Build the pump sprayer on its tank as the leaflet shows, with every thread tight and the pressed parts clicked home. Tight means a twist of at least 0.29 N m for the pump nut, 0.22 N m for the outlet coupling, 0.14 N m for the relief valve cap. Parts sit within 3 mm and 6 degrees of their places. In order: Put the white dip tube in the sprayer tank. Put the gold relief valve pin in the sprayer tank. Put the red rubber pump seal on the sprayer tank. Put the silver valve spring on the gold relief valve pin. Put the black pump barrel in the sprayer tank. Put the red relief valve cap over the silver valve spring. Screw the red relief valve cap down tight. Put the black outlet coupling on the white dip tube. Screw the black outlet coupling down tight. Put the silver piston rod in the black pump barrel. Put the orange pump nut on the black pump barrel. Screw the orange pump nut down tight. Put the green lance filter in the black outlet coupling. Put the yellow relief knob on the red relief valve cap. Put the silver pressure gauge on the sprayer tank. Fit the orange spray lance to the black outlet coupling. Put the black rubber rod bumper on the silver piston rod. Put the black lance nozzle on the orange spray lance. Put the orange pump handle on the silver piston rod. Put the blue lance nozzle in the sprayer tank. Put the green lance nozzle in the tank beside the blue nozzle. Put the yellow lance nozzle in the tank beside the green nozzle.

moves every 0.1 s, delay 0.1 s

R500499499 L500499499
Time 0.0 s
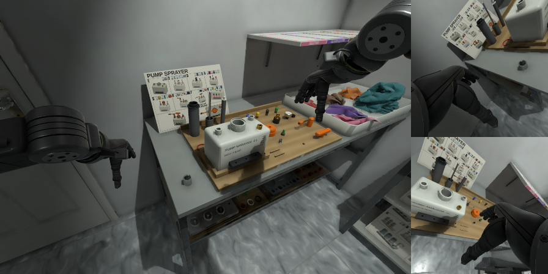C537 R566549349500600500497500600080t513490603i518589604m503589605r489590602l476588586e606506261 L449581326500600500503500400081t513510603i518411604m503410605r489410602l476412586e382543268 E499536

R500498499 L500498499
R500494499e500495501 L500494499e500495501
R500489499e500489501 L500489499e500489501
R500482499e500482501 L500482499e500482501
R500477498e499477501 L500477499e500477500
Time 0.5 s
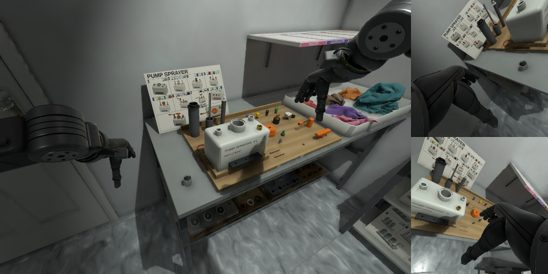C537 R566549349500600500497500600080t513490603i518589604m503589605r489590602l476588586e606505261 L449581326500600500503500400081t513510603i518411604m503410605r489410602l476412586e382543268 E499536

R500471498e499474501 L500471499e501474501
R500468499e499473501 L500468499e501472501
R500468499e499473501 L500469499e501472501
R500471499e499473501 L500471499e500473500
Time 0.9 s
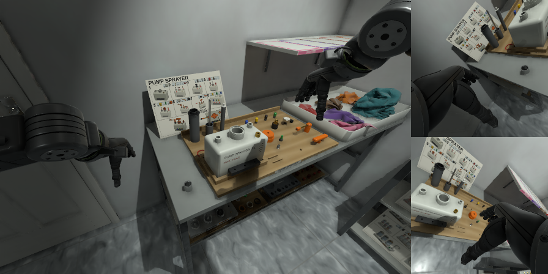C537 R566547349500600500497500600080t513490603i518589604m503589605r489590602l476588586e606506261 L449580327500600500503500400081t513510603i518411604m503410605r489410602l476412586e382543268 E499536

R500473499e499473501 L500473499e500474501
R500474499e499473501 L500473499e500474501
R500473499e499474501 L500473498e500474501
R500474498e500475501 L500474498e500474500
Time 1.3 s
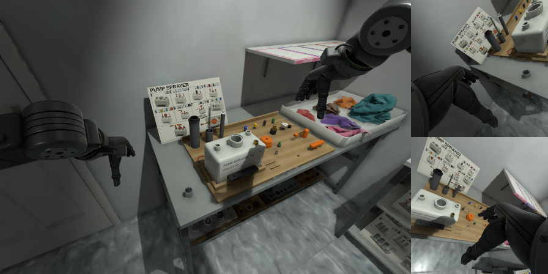C537 R566547349500600500497500600080t513490603i518589604m503589605r489590602l476588586e606505260 L449580327500600500503500400081t513510603i518411604m503410605r489410602l476412586e382542268 E499536

R500473498e500475501 L500474499e500474500
R500475498e500474501 L500475499e500475501
R500473499e499473501 L500473499e500474501
R500474499e499473501 L500474499e500474501
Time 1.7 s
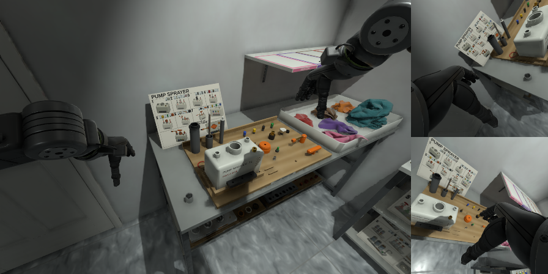C537 R566547349500600500497500600080t513490603i518589604m503589605r489590602l476588586e606506260 L449580326500600500503500400081t513510603i518411604m503410605r489410602l476412586e382543268 E499536

R500472499e499474501 L500472499e500473501
R500473499e499474501 L500473499e500474501
R500474499e500475501 L500474499e500475501
R500475498e500475501 L500475499e500475501
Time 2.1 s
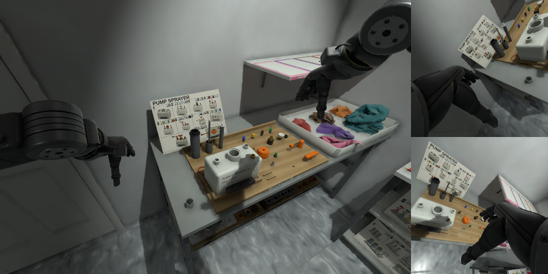C537 R566547349500600500497500600080t513490603i518589604m503589605r489590602l476588586e606506260 L449580326500600500503500400081t513510603i518411604m503410605r489410602l476412586e382543268 E499536

R500475498e500475501 L500474499e500475501
R500475498e499474501 L500475498e500474501
R500475499e499474501 L500475498e500474501
R500477499e500475502 L500478498e500475501
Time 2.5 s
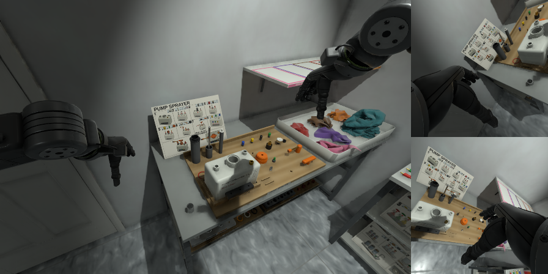C537 R566547348500600500497500600080t513490603i518589604m503589605r489590602l476588586e606505260 L449580326500600500503500400081t513510603i518411604m503410605r489410602l476412586e382542268 E499536

R500481499e501478502 L500482499e500478501
R500488499e500485502 L500488499e500485501
R500494499
hold
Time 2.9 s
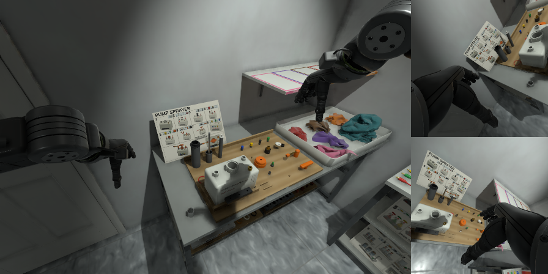C536 R566549349500600500497500600080t513490603i518589604m503589605r489590602l476588586e606506261 L449582326500600499503499400081t513510603i518411604m503410605r489410602l476412586e382543268 E499536

hold
B501499501
B503495503
B507488507
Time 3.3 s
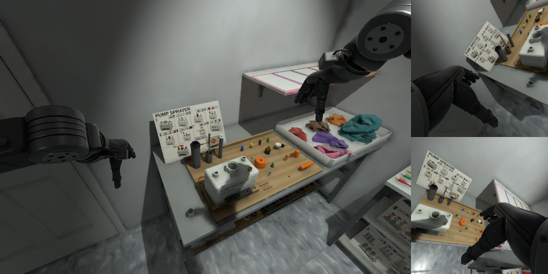C536 R566549349500600500497500600080t513490603i518589604m503589605r489590602l476588586e607506261 L449581326500600500503500400081t513510603i518411604m503410605r489410602l476412586e382543269 E499536

B512480512
B517472516
B521465520
B525459524
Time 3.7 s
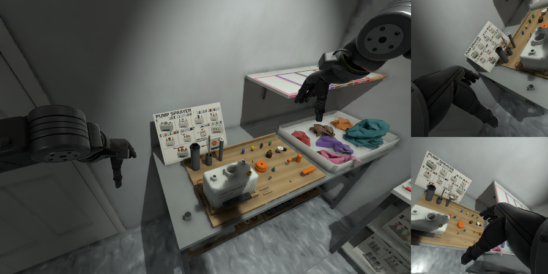C536 R566549349500600500497500600080t513490603i518589604m503589605r489590602l476588586e607506261 L449581327500600500503500400081t513510603i518411604m503410605r489410602l476412586e383543269 E499536

B529454528
B532449531
B534445533
B536443535
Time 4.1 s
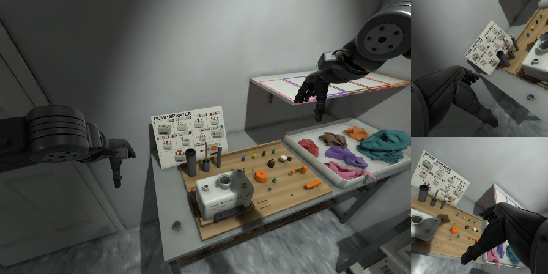C536 R566549349500600500497500600080t513490603i518589604m503589605r489590602l476588586e607506261 L449581327500600500503500400081t513510603i518411604m503410605r489410602l476412586e382543269 E499536

B538441536
B538439536
B538439536
B537441536
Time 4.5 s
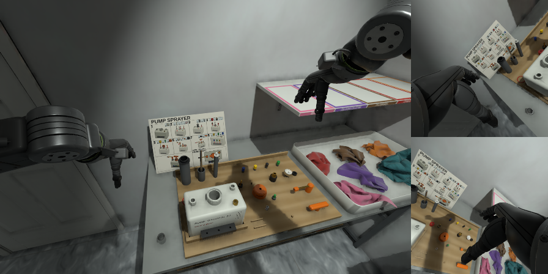C537 R566549349500600500497500600080t513490603i518589604m503589605r489590602l476588586e603506257 L449581326500600500503500400081t513510603i518411604m503410605r489410602l476412586e379543268 E499536

B536443535
B534445532
B532449530
B528455527
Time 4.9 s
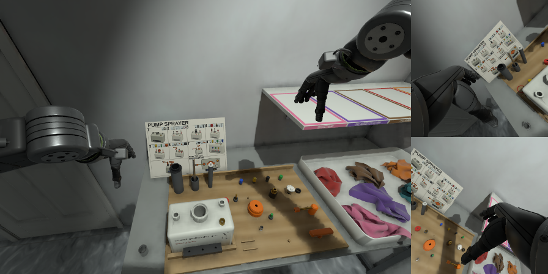C537 R566549349500600500497500600080t513490603i518589604m503589605r489590602l476588586e604506258 L449581326500600500503500400081t513510603i518411604m503410605r489410602l476412586e379543268 E499536

B524460524
R497498497 B520466520
B517473516
B512481511
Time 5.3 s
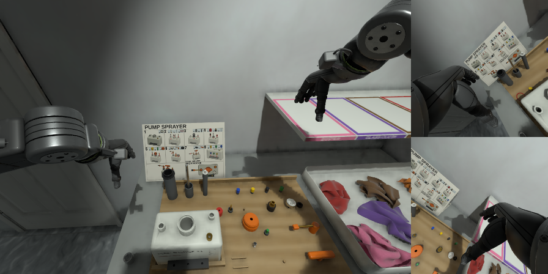C537 R566549348500600500497500600080t513490603i518589604m503589605r489590602l476588586e605506260 L448581326500600500503500400081t513510603i518411604m503410605r489410602l476412586e380543267 E499536

B507489507
hold
hold
hold
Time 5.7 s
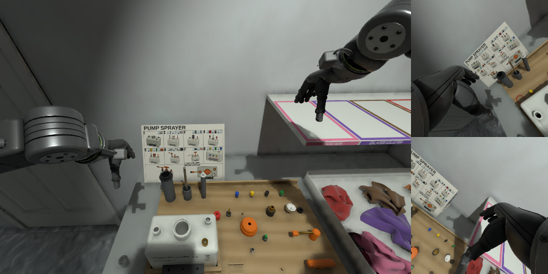C537 R566549348500600500497500600080t513490603i518589604m503589605r489590602l476588586e606506260 L448581326500600500503500400081t513510603i518411604m503410605r489410602l476412586e381543267 E499536

hold
hold
hold
hold
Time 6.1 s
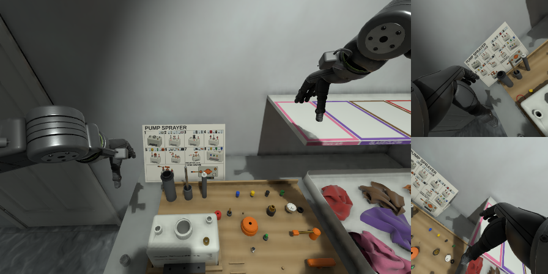C537 R566549349500600500497500600080t513490603i518589604m503589605r489590602l476588586e606506260 L449581326500600499503499400081t513510603i518411604m503410605r489410602l476412586e381543268 E499536

hold
hold
E498504
E487524
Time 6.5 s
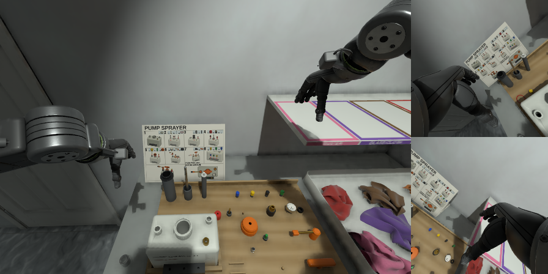C537 R565549349500600500497500600080t513490603i518589604m503589605r489590602l476588586e606506261 L448581326500600500503500400081t513510603i518411604m503410605r489410602l476412586e382543268 E499537

E470553
E455579
E450588
E458575
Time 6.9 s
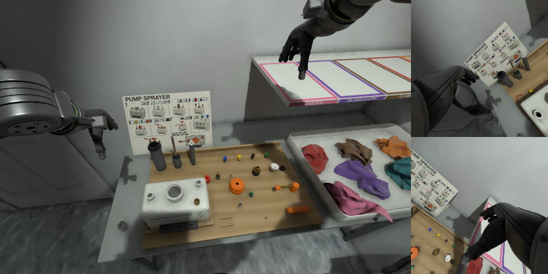C555 R544543361500600500480500598080t513490603i518589604m503589605r489590602l476588586e599501282 L433576319500600499520500402081t513510603i518411604m503410605r489410602l476412586e377538250 E489555

hold
hold
hold
hold
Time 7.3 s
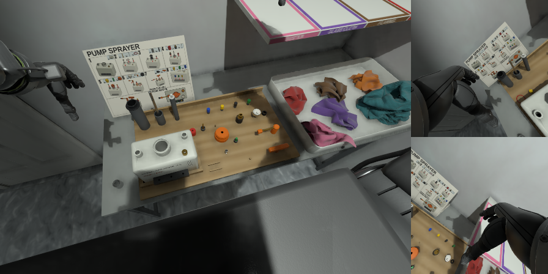C561 R536541366500600500474500596080t513490603i518589604m503589605r489590602l476588586e596499289 L427574316500600500526500404081t513510603i518411604m503410605r489410602l476412586e376536243 E485561

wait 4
Li499500500m500511500r500504501
Li497500500m500533492r500524499l501513505
Li496500500m501548473r501551481l504539502
Li496500500m502540461r502550460l506553481
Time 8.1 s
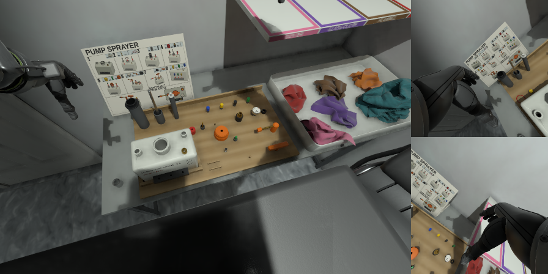C561 R536541366500600500474500596080t513490603i518589604m503589605r489590602l476588586e596499289 L427574316500600500526500404076t513510603i516411604m503433602r489425603l477419589e376536243 E485561

Lm502520466r503530456l504541462
Ll503517464
Ll501502482
Lr500499497l500499494
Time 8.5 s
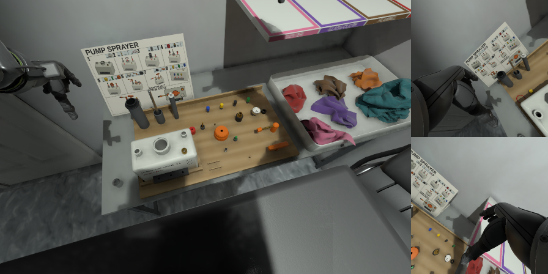C561 R536541366500600500474500596080t513490603i518589604m503589605r489590602l476588586e596499290 L427574316500600500526500404060t513511603i513412604m505463563r492466557l482468553e376536243 E485561

L503503503500502500500t500496501i500505501r500500499l500499497
L511513513500506500500t500492500i500510497r500500499e504500515
L520524525500512500500t500489496i500512491e508501527
L529533538500520500500t500487490i500509489e512505538
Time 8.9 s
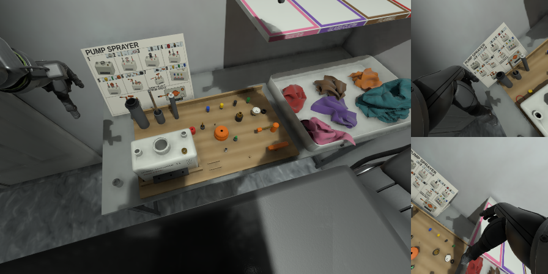C561 R536541366500600500474500596080t513490603i518589604m503589605r489590602l476588586e596499290 L429576319500600499522499403050t513505604i513421605m505463563r492466556l482467550e377536248 E485561

L534537546501526500500t500488487i500509488e515511543
L537539550501530500500t500488490i500510494e519513546
L538539549501532499500t501489495i501511497
L537539548501533499500t501489498i501509499
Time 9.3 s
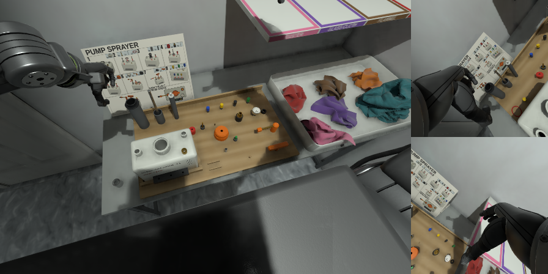C561 R536541366500600500474500596080t513490603i518589604m503589605r489590602l476588586e596499289 L441589335499600498492498400028t513489592i513434592m505463563r492466556l482467550e384539263 E485561

L536538546502534499500t501495500
L534536544502534499500t500498500i501504500
L533535541502534499500
L531535539502534499500t500499499i500502500
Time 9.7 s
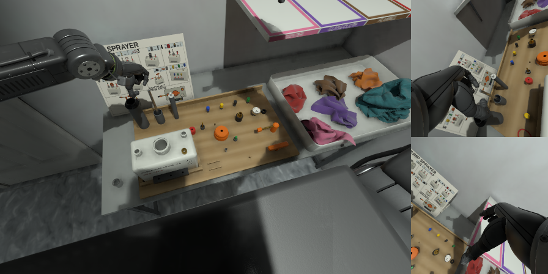C561 R536541365500600500474500596080t513490603i518589604m503589605r489590602l476588586e596499289 L454604353499600498448498415017t514482591i514442592m505463563r492466556l482467550e394547278 E485561

L529535538502534499500t500497500
L527537535502534499500
L523536530502531499500t500497499i501504499m500500499r500500499
L517533521501526499500t500500499i500501500r500499500
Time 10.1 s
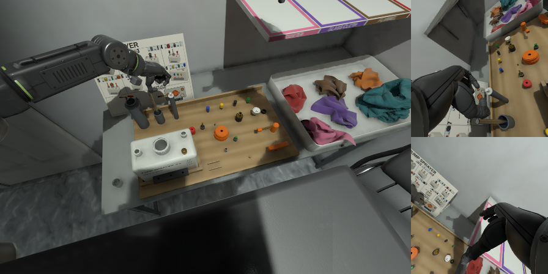C561 R536541365500600500474500596080t513490603i518589604m503589605r489590602l476588586e596499289 L464617366499600499419499442013t514479591i514444591m505463563r492466555l482467550e409560290 E485561

L510525512501519499500t500499500i500499500r500500501
L504514504r500500501
L501505500
L500501498501501500500
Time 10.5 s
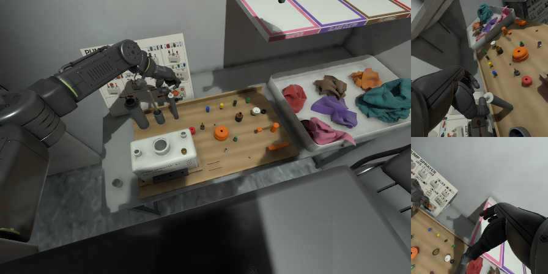C561 R536541365500600500474500596080t513490603i518589604m503589605r489590602l476588586e596499289 L466624369500600499410500456012t514478591i514443591m506463562r492466556l482467550e418567293 E485561

hold
L500499499
hold
L499501499
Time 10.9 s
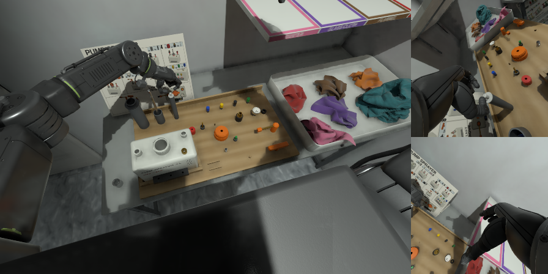C561 R536541365500600500474500596080t513490603i518589604m503589605r489590602l476588586e596499289 L467624370500600500410500457012t514478591i514443591m506463562r492466556l482467550e418567294 E485561

L498507498501500500500
L497512498
L498514498
L499512498
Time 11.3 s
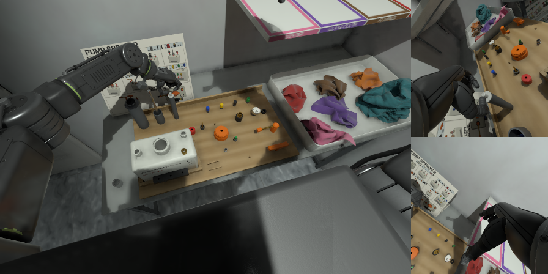C561 R536541365500600500474500596080t513490603i518589604m503589605r489590602l476588586e596499289 L466627370500600500410500457012t514478591i514443591m506463562r492466556l482467550e419569293 E485561

L500507498
hold
hold
hold
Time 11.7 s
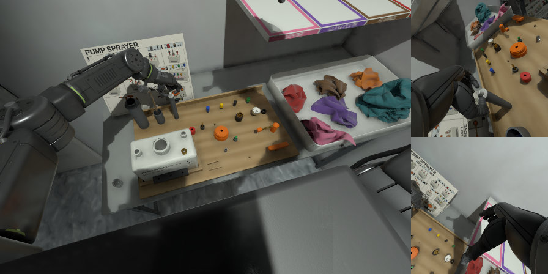C561 R536541365500600500474500596080t513490603i518589604m503589605r489590602l476588586e596499289 L466629370500600500410500457012t514478591i514443591m506463562r492466556l482467550e419570293 E485561

hold
hold
L499499498
L499498497
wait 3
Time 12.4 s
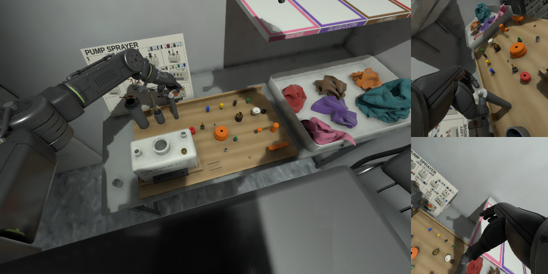C561 R536541365500600500474500596080t513490603i518589604m503589605r489590602l476588586e596499289 L466629369500600500410500457012t514478591i514443591m506463562r492466556l482467550e419570293 E485561

Lt501498500i500501500
Lt501495500i501505500
hold
Li500505500
Li500505500
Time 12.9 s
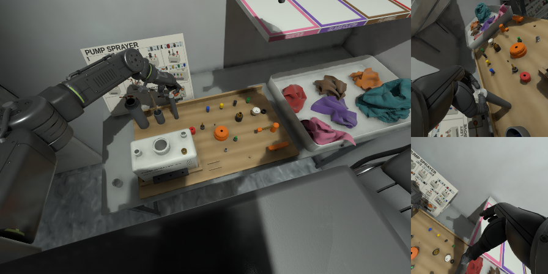C561 R536541365500600500474500596080t513490603i518589604m503589605r489590602l476588586e596499289 L466629369500600500410500457006t515474591i515448591m506463562r492466556l482467550e419570293 E485561

Li500505500
Lt500499500i501505500
Lt500498500i501505500
Lt500496500i501505500
